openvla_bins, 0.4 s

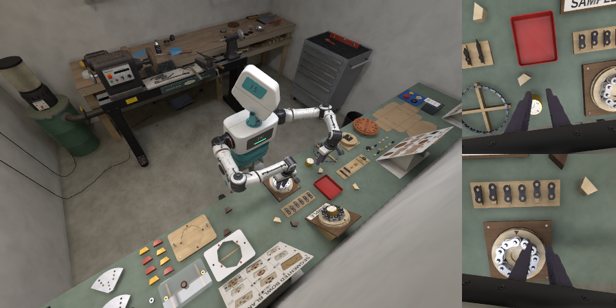R 320 209 1272, 1 61 79, -92 31 -23, 30. L 600 54 1328, 0 61 79, -84 43 -33, 32. Base. Camera 2095, -1 -61 -79

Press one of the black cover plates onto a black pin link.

146 173 98 127 116 114 60 128 128 128 128 128 128 64 128 128 128
